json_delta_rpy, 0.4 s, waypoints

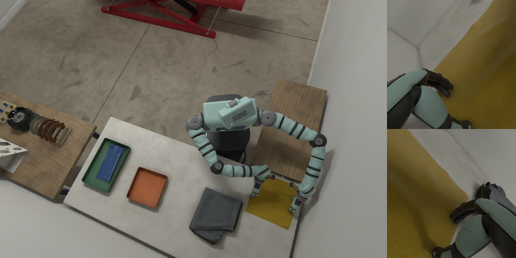R 500 141 12, 0 0 -100, 89 -45 0, 55, tips 13 9 103, 17 77 104, 5 76 104. L 607 355 11, 0 0 -100, -90 44 0, 56, tips 13 -6 103, 17 -78 104, 4 -70 104. Base. Camera 631 -131 1580, -36 -7 -93, 5 99 -10

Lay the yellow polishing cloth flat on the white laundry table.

{"right": {"position": {"x": -1.1, "y": 0.8, "z": -5.1}, "rotation": {"roll": -0.2, "pitch": -0.1, "yaw": 0.0}, "grip": 0.17, "thumb": {"thumb_x": 2.4, "thumb_y": 29.6, "thumb_z": -5.6}, "index": {"index_x": 0.0, "index_y": -23.0, "index_z": -1.1}, "middle": {"middle_x": -1.1, "middle_y": -11.4, "middle_z": -0.1}}, "left": {"position": {"x": -1.2, "y": 1.3, "z": -4.6}, "rotation": {"roll": 0.0, "pitch": 0.1, "yaw": -0.1}, "grip": 0.05, "thumb": {"thumb_x": 2.2, "thumb_y": -35.4, "thumb_z": -6.6}, "index": {"index_x": 0.0, "index_y": 28.2, "index_z": -1.9}, "middle": {"middle_x": 0.1, "middle_y": 10.2, "middle_z": -0.7}}, "base": {"forward": -0.1, "left": 0.1, "turn_left": 0.0}}
